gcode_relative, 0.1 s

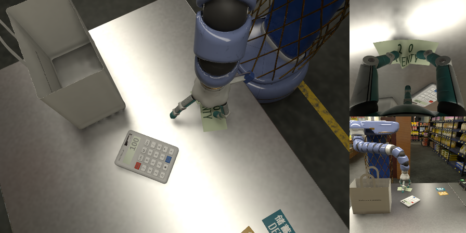R 691 377 26, 0 0 -100, 67 74 0, 89, tips 0 -30 147, 26 15 147, -84 49 139. Camera 871 581 671, -13 -32 -94, -88 47 -4

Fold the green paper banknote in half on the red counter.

G91 G1 X-0.2 Y-0.3 Z-0.7 A0.0 B0.0 C0.0 S88.9
